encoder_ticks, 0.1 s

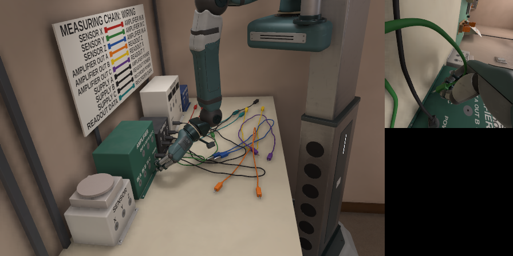R joints -72 88 93 -67 -65, 259 536 48, 71 42 -57, -47 88 6, 0, tips 17 37 124, 24 58 127, 5 45 119. Torso joints 848. Base. Camera -395 1036 567, 62 -65 -44, -75 -66 -9
1229,3047,3110,1291,1313,0,17,37,124,24,58,127,5,45,119,848,0,0,2048

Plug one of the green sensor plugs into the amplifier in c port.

1234,3048,3095,1307,1305,0,26,70,107,18,29,112,5,41,116,848,0,0,2048
